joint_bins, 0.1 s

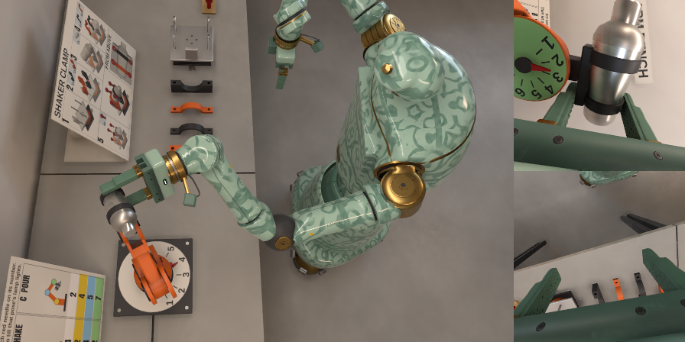R joints 128 44 -92 125 -102 113 -136, 382 -158 239, 0 0 -100, 0 100 0, 110. L joints 84 21 -33 80 7 -90 -35, 750 334 430, 84 54 0, 16 -24 96, 56. Torso joints 255. Base. Camera 541 641 1310, -8 -40 -91, -99 -2 10

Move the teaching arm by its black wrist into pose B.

128 128 128 128 128 128 128 255 127 128 141 134 129 126 140 89 128 128 128 128
